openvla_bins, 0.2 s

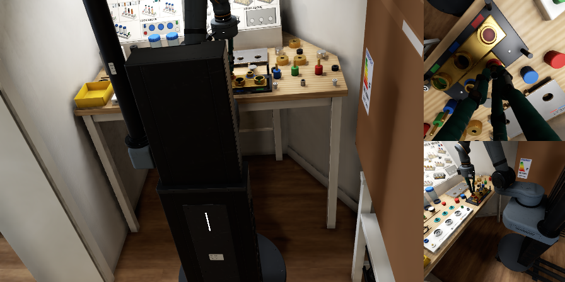R 72 -302 1603, 15 79 60, -98 6 17, 16. Base. Camera 1632, -15 -78 -60

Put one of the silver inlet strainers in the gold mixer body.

129 129 129 128 128 128 21 128 128 128
